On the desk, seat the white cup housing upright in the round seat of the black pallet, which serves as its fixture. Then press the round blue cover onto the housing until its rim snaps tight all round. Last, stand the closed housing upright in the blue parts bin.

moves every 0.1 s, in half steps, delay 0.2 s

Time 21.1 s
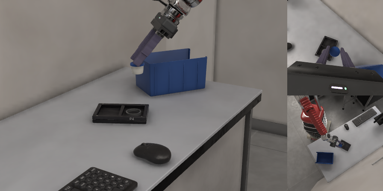C520 R493601615438578490483500599045

R555472593500494500500
R558482592500496500500
R560488591500496500500
R560500591500494500500
R560508591500494500500
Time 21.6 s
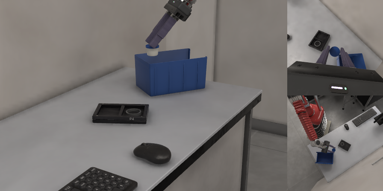C520 R507594639438577486479500598045

R561522589500494500500
R559530584502496501500
R556548578502496501500
R550560571500496500500
R544576561500496500500
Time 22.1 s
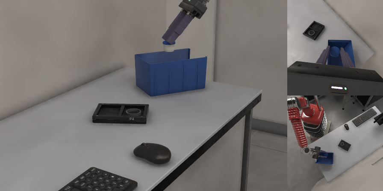C520 R522599661439577483474500596045

R535582548
R526586535
R519582525
R511574514
R507560508
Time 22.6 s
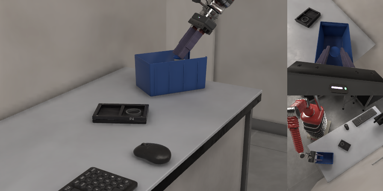C520 R531620675439577482471500596045

R505546504
R503534504
R500526500
R500516500
R501508498
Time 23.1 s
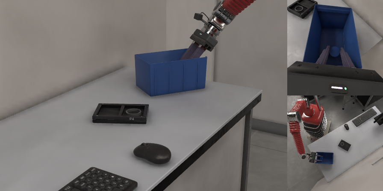C520 R532633677439577482472500596045

R501504498
hold
hold
R500502500501500498514
R500502500501500498512
hold
